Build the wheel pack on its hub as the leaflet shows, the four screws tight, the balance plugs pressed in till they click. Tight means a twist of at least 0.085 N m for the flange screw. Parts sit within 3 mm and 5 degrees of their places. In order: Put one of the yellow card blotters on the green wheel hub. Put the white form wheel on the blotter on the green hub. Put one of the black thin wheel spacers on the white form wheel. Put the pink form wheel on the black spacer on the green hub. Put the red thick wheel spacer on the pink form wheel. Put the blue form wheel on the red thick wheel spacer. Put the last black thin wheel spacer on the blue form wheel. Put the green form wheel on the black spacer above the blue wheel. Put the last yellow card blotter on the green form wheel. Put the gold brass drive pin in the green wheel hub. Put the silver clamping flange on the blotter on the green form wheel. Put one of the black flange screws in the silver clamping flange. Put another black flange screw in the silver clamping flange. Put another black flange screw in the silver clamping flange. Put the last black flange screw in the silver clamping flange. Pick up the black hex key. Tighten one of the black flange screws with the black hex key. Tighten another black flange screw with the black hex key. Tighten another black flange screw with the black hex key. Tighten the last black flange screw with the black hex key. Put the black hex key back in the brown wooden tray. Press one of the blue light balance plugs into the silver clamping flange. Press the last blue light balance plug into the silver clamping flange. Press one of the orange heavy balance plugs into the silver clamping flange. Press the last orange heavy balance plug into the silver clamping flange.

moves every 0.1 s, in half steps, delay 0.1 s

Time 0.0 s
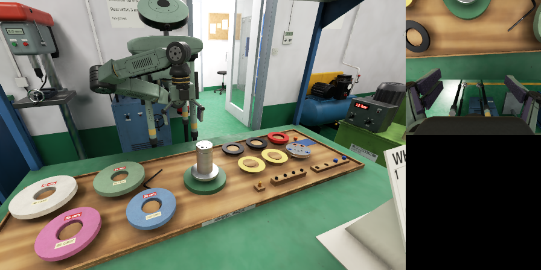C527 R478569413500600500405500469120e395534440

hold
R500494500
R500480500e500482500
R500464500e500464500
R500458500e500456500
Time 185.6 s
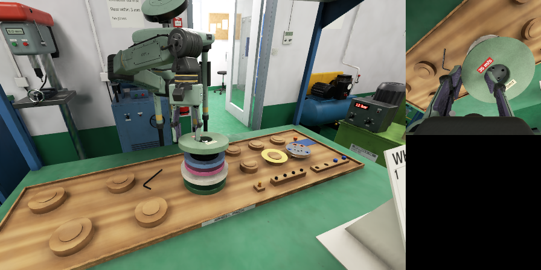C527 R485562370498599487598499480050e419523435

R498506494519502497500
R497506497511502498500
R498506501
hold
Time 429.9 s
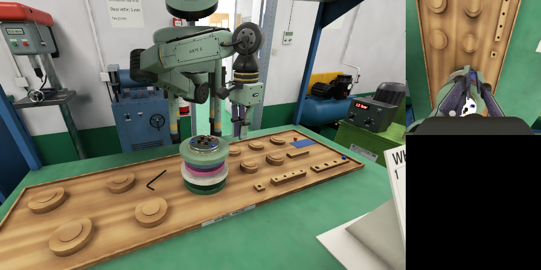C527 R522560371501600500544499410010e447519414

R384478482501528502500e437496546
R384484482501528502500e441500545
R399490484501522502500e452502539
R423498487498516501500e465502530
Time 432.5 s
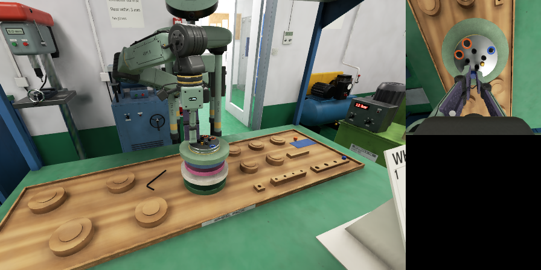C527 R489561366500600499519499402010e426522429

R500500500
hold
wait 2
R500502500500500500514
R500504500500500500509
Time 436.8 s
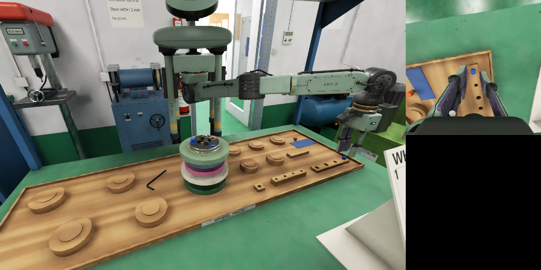C527 R627589390500600500518500402027e541537416

R500524497
R500520500
R500512500500500500473
hold
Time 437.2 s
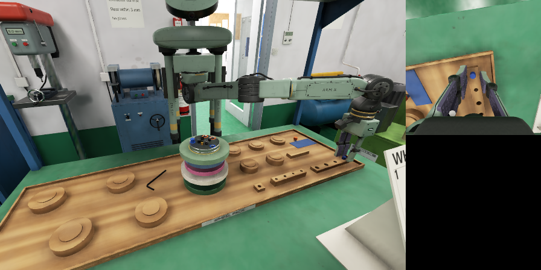C527 R627594390500600500519500402027e541540415

hold
hold
hold
hold
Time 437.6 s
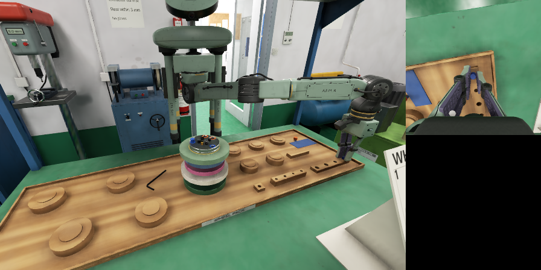C527 R627595390500600500518500402011e541540415

hold
hold
hold
hold
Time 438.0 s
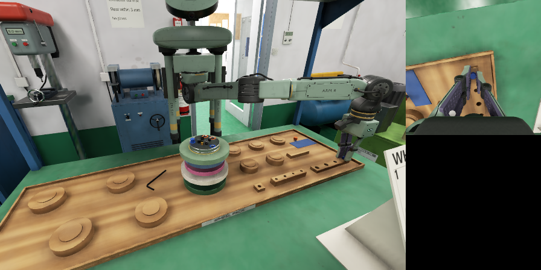C527 R627595390500600500518500402010e541540415

R499494498
R499488498
R496474498
R490462498500502500500
R472456495500508500500
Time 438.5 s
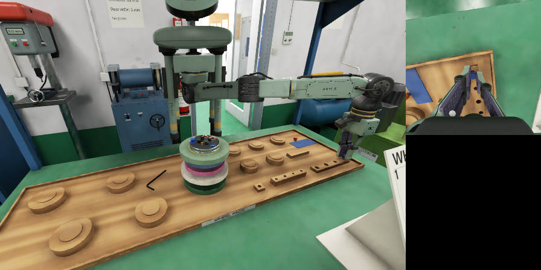C527 R627592389500600500518500402010e541539415

R450456488500516500500e449464475
R419460480501522502500e416460461
R397466475503528500500e396462455
R387472473503532500500e385468459
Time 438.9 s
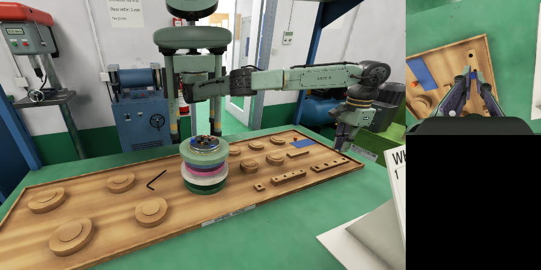C527 R616583387500600499508499400010e529532410

R384474473501532502500e386472469
R386472475501532502500e391470481
R386470472501532502500e395474488
R386470472503532500500e399496487
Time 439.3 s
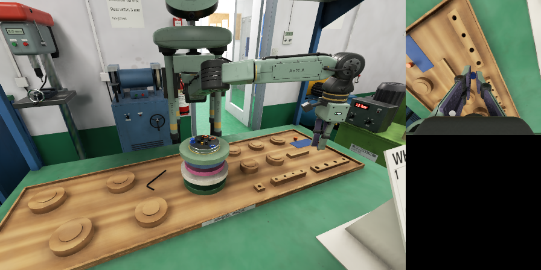C527 R592577382501600499484499401010e504525403

R386472475503534500500
R384474470501534502500
R385472467501534502500
R385472467501532502500e408482519
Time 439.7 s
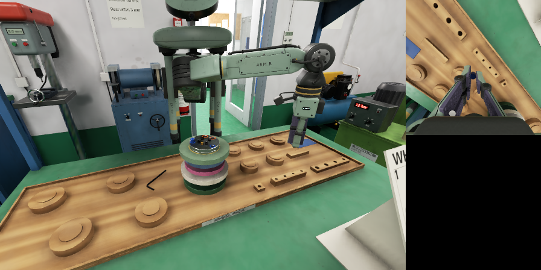C527 R568571376501600499461500408010e482523402

R386470469501532502500e413478525
R384470470501532502500e417480529
R383472472501534502500e420486532
R380474471501534502500e424486537
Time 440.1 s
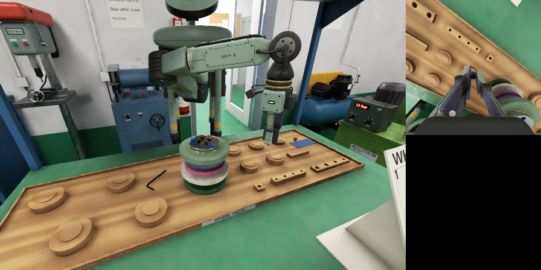C527 R543564369501600500441500420010e463519407

R383472474501532502500e428488539
R387472473501532502500e436488539
R393474474501530502500e445490537
R411480476501524502500e460494530
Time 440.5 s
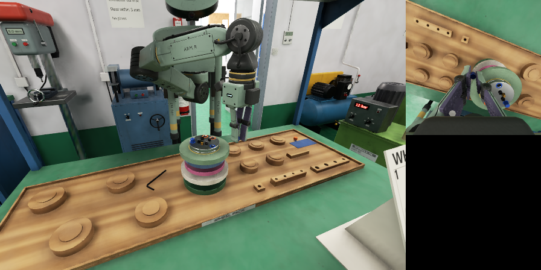C527 R518558364501600500423501437010e446517415

R431488481498520501500e470496523
R462500490498512501500
R483506496
hold
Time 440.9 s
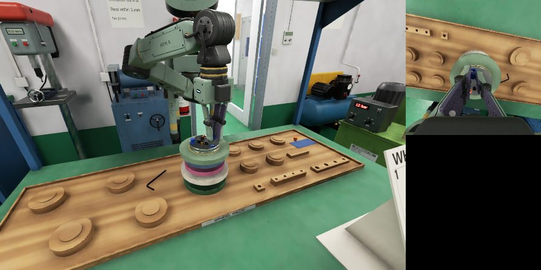C527 R503556360500600500414500449010e440516421

R500504500
hold
R500502500
hold
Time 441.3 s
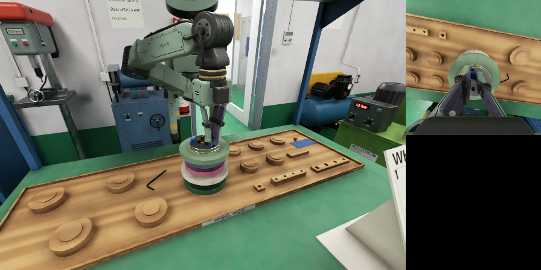C527 R502557360500600500414500449010e439517421

hold
R501502502
R501502504
R501504504
R501504504
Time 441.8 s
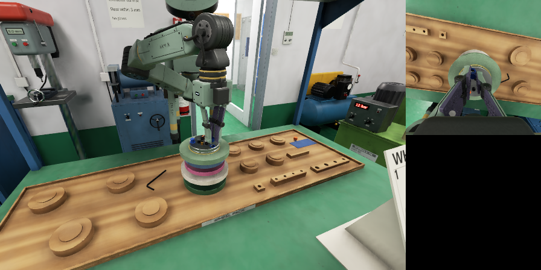C527 R503557360500600500414500449010e439517421

hold
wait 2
R501502502
R500506500
R500510500
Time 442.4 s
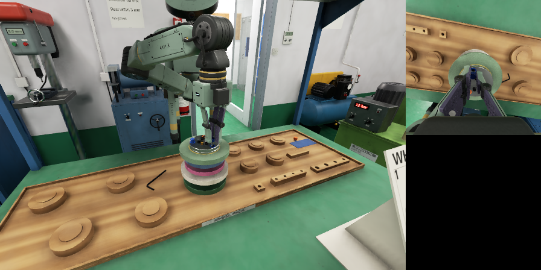C527 R503558361500600500414500449010e438517421

R500510500
R498510501
R498512501
R498516501
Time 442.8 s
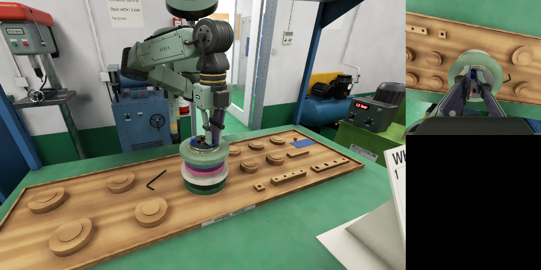C527 R503559361500600499414500449010e438518421

R500516500503500500500
R500502500
hold
R500502500500500500500
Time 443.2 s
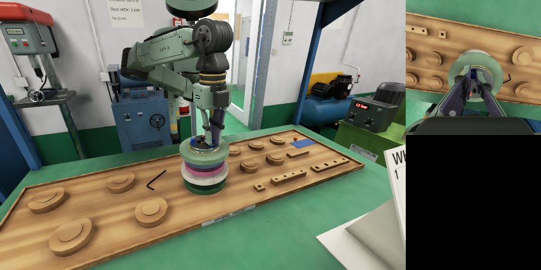C527 R503559361500600500414500449010e438518420

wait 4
R500504500
R500506500
hold
hold
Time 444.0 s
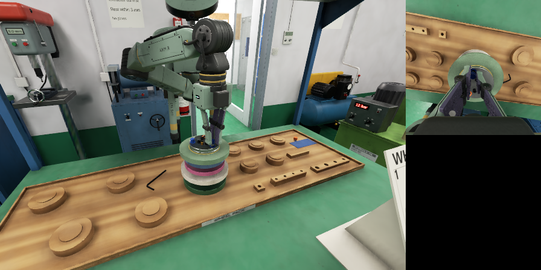C527 R503559361500600500414500449010e438518420

hold
R500508500
R498508501
R498506501
R501506502
R503506500
R502508499
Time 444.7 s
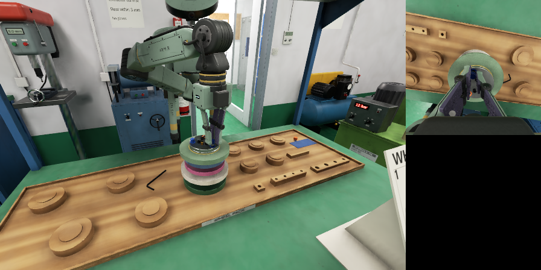C527 R503559361500600499414500449010e438518421

hold
R500506497
hold
R499506496
R497508497
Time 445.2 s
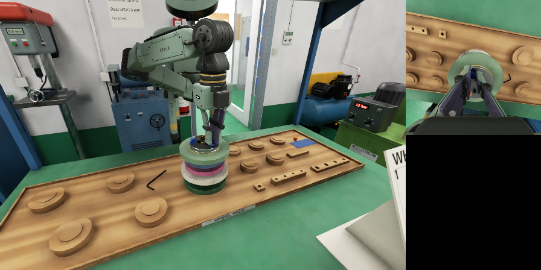C527 R503559361500600500414500449010e438518420

hold
R498504501
R498504501
R498506501
R500508500
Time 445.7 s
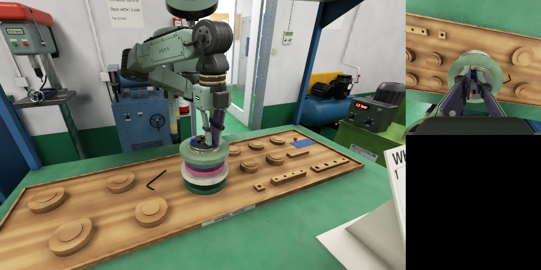C527 R503560360501600499414500449010e438519420

hold
R498508501
R500502500
R500504500
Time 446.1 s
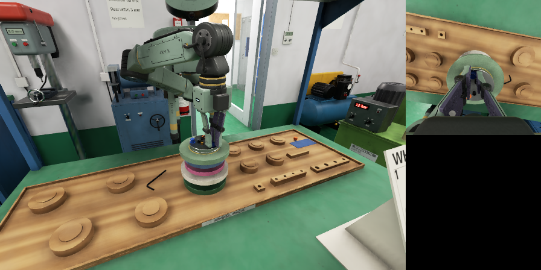C527 R503561360501600500414500449010e438519420

R500506500
R500508500
hold
R500508500500500500500
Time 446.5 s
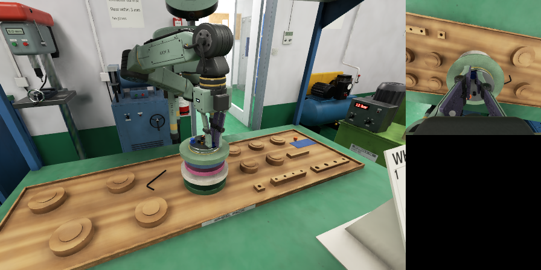C527 R503561360500600499414500449010e438519420

R500510500
hold
R500510497500500500500
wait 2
R502502499
hold
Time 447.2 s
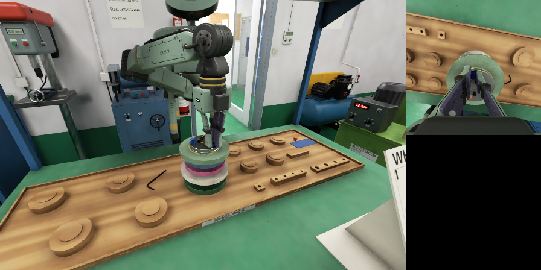C527 R503561360500600499414500449010e438520420

hold
hold
hold
R502500499500500500514
R502500499500500500509
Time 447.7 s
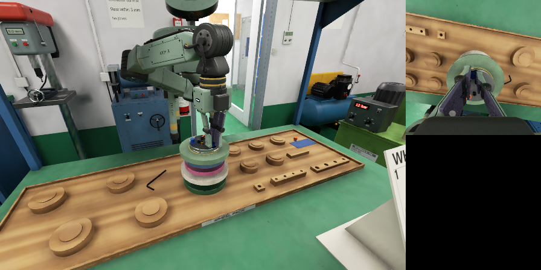C527 R503561360500600499414500449010e438520420

R502494499
R501486502
R509476508
R523474517500500500511
